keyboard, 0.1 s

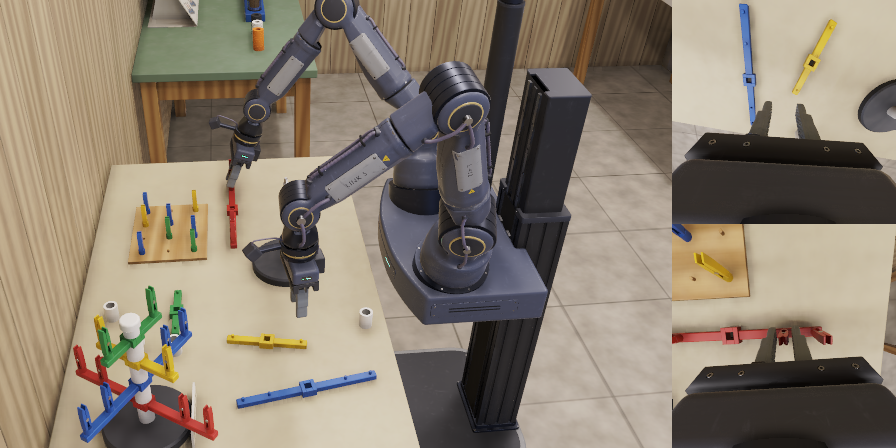R -244 1028 1609, -34 94 -6, -17 0 99, 21. L -41 920 1015, 0 100 0, -28 0 96, 34. Base. Camera 1071, 2 59 81, 100 -3 0

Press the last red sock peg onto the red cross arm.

R> r1 z11
